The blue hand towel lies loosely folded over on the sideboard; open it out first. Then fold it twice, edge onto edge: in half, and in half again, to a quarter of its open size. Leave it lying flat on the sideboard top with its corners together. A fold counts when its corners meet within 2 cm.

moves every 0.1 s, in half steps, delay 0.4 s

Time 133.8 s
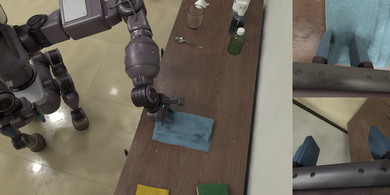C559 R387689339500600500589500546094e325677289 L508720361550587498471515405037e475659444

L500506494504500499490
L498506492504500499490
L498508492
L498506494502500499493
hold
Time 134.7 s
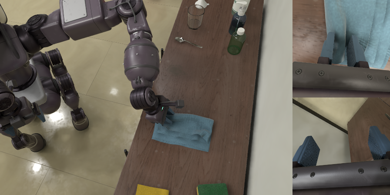C559 R386689339500600500589500546094e325677289 L507720359551586500471517406027e475659442

L503508501487500504500
L503508503471500509500
L502506506464500511500
L501504504464500511500
L501502502464500511500
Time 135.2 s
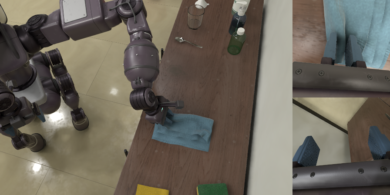C559 R386689339500600500589500546094e325677289 L507720359551586500471517406020e475659442

L503502501466500511500
L503504501477500507500
hold
hold
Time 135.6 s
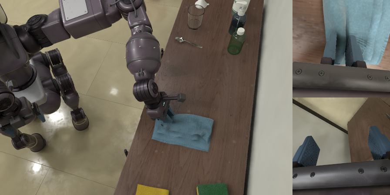C559 R386689339500600500589500546094e325677289 L507720359544587478471491405020e474660454

L498500488494500502540
L495496478489500504540
L494494473487500504540
L492492475489500504540
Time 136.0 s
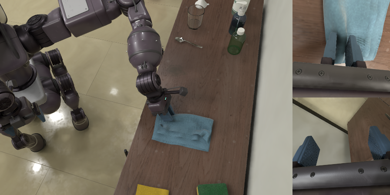C559 R386689339500600500589500546094e325677289 L508720360540585467472477407020e473661457

L495496485492500502533
hold
hold
hold
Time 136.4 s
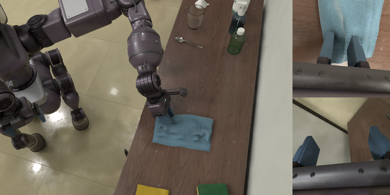C559 R387689339500600500589500546094e325677289 L507719356538584461472470409042e473661456

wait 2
L500492500511500496500
L500484500523502493500
L501480504529504491500
L503486516529504491500
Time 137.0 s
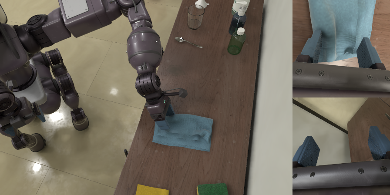C559 R387689339500600500589500546094e325677289 L506718355538583459473468409068e473661456

L505492524529506491500
L505494524527506492500
L504496513517504495500
L502498506
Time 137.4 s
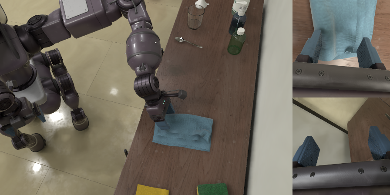C559 R387689339500600500589500546094e326677289 L506715355541586471470484406068e474660452

hold
hold
L495520504498492501500
L491536505496486501500
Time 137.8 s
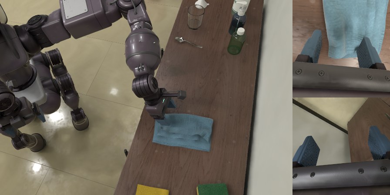C559 R387689339500600500589500546094e325677289 L507714359545588483466499406068e474660451

L493542504498488501500
L496532501
L498518501500498500500
hold
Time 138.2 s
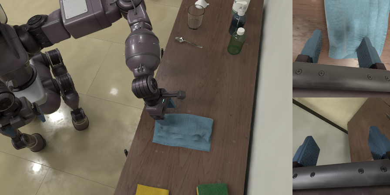C559 R387689339500600500589500546094e325677289 L506716360545588484469498405068e474660451

hold
hold
L499506496506500500483
L498504492512500498500
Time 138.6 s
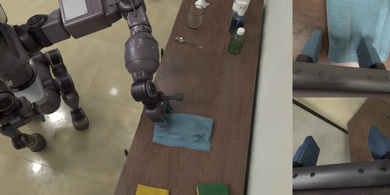C559 R386689339500600500589500546094e325677289 L506721360546587485474497404068e474660450

L496502489515500495500
L498502488513500496500
L500504492510500497500
hold
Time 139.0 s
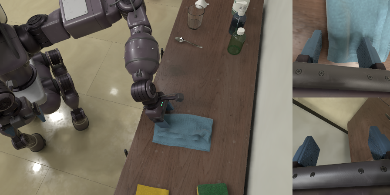C559 R386689339500600500589500546094e325677289 L505721359546588487474500403068e475660448

hold
L503506501
hold
hold
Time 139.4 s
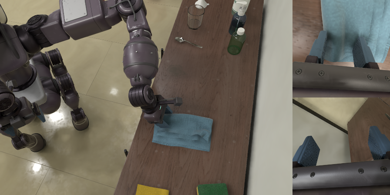C559 R386689339500600500589500546094e325677289 L505720358548587492474506404051e475659444

hold
L504506505499500503508
L504508507494500502500
L505510509489500504500
L502512506485500505500
L501512504489500504500
hold
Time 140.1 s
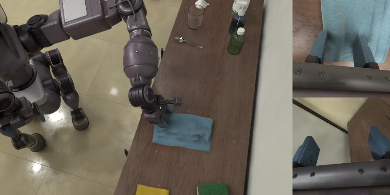C559 R386689339500600500589500546094e325677289 L505720358547588491474504404051e475659446

hold
hold
hold
hold
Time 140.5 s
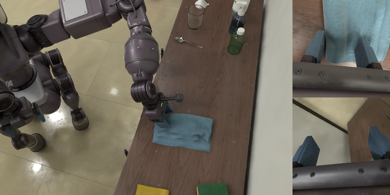C559 R386689339500600500589500546094e325677289 L505721359545587483474494404059e474660450

L500506494500500500484
L498506488
L498506488
hold
L500506500
hold
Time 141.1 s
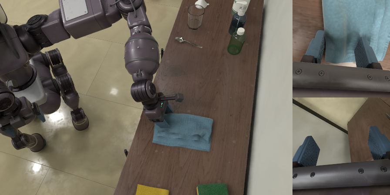C559 R387689339500600500589500546094e325677289 L505721358545587482474493404059e474660449

hold
hold
L502504499512500498494
L502502499522500495500
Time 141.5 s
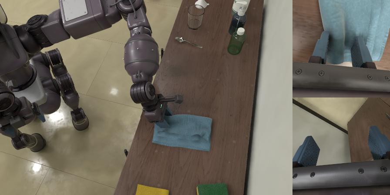C559 R386689339500600500589500546094e325677289 L505721357545587482474493404044e475660448

L501502496525500494500
L499500498525500494500e502500466
hold
L502504499508500498500
L503504501504500499503
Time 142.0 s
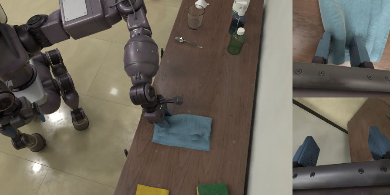C559 R386689339500600500589500546094e325677289 L505721357547588489474502404038e475659444

L502506499
hold
hold
hold
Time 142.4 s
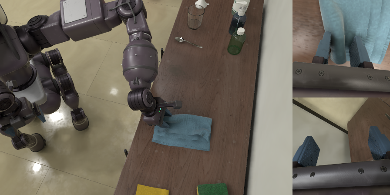C559 R387689339500600500589500546094e326677289 L505720356549587496474511404037e475659441

L500506500500500500497
hold
hold
L502504499514500498496
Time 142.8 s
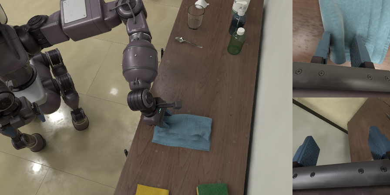C559 R386689339500600500589500546094e326677289 L505720356549587497474511404040e475659441

L502500499524500495500
L502502499520500496503
hold
hold
